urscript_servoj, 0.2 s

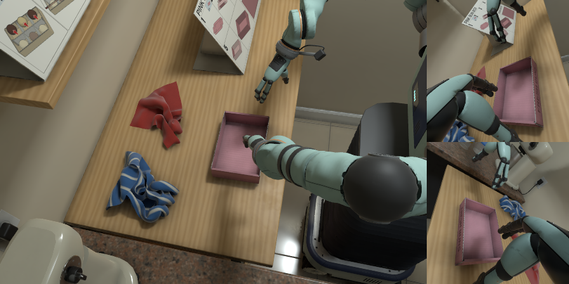R joints 110 64 -106 122 86 -37 49, 438 -80 178, 0 0 -100, 63 78 0, 81, tips 13 -10 103, 18 89 104, 3 89 106. L joints 137 58 -147 121 -51 3 171, 444 143 174, -1 0 -100, -64 77 0, 81, tips 13 11 103, 18 -90 104, 3 -90 105. Torso joints 286. Base. Camera 384 588 1038, 19 -47 -86, -97 -22 -9
servoj([1.9196, 1.1138, -1.8515, 2.1240, 1.4979, -0.6402, 0.8601]) # right
rq_move(0) # right
set_thumb([0.013, -0.010, 0.103]) # right
set_index([0.018, 0.089, 0.104]) # right
set_middle([0.003, 0.089, 0.106]) # right
servoj([2.3824, 1.0075, -2.5700, 2.1075, -0.8910, 0.0510, 2.9768]) # left
rq_move(0) # left
set_thumb([0.013, 0.011, 0.103]) # left
set_index([0.018, -0.090, 0.104]) # left
set_middle([0.003, -0.090, 0.105]) # left
set_torso([0.286])
set_base([0.000, 0.000, 0.0000])

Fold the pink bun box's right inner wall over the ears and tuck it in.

servoj([1.9214, 1.1186, -1.8512, 2.1324, 1.4950, -0.6429, 0.8658]) # right
servoj([2.3875, 1.0059, -2.5738, 2.1121, -0.8882, 0.0479, 2.9782]) # left
set_thumb([0.013, 0.010, 0.103]) # left
set_middle([0.004, -0.089, 0.105]) # left
